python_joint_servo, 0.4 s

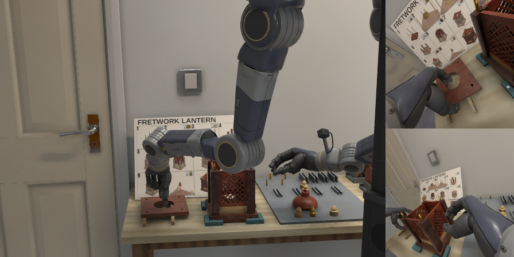R joints 20 -36 -13 93 -64 27 107, 368 -70 146, 50 71 -49, 86 -46 22, 15, tips 15 32 124, 23 61 126, 6 62 126, -10 40 66, -22 39 60. L joints 12 21 -1 60 28 -53 -49, 557 220 61, 0 0 -100, -89 45 0, 58, tips 15 -10 125, 23 -83 126, 6 -83 125, -10 -40 66, -22 -39 60. Torso joints 771. Base. Camera -661 887 581, 82 -53 -21, -54 -84 -3
right.servo_j([0.352, -0.623, -0.226, 1.620, -1.121, 0.467, 1.869])
right.gripper.move(0.015)
right.move_thumb(0.015, 0.032, 0.124)
right.move_index(0.023, 0.061, 0.126)
right.move_middle(0.006, 0.062, 0.126)
right.move_ring(-0.010, 0.040, 0.066)
right.move_little(-0.022, 0.039, 0.060)
left.servo_j([0.203, 0.367, -0.015, 1.046, 0.481, -0.932, -0.848])
left.gripper.move(0.058)
left.move_thumb(0.015, -0.010, 0.125)
left.move_index(0.023, -0.083, 0.126)
left.move_middle(0.006, -0.083, 0.125)
left.move_ring(-0.010, -0.040, 0.066)
left.move_little(-0.022, -0.039, 0.060)
torso.move(0.771)
base.move(0.000, 0.000, 0.000)

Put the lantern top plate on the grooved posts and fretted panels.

right.servo_j([0.356, -0.623, -0.231, 1.618, -1.119, 0.466, 1.863])
right.move_index(0.023, 0.062, 0.126)
right.move_little(-0.021, 0.039, 0.060)
left.servo_j([0.203, 0.375, -0.014, 1.034, 0.483, -0.927, -0.851])
left.move_index(0.023, -0.084, 0.126)
left.move_ring(-0.010, -0.040, 0.065)
left.move_little(-0.021, -0.039, 0.060)
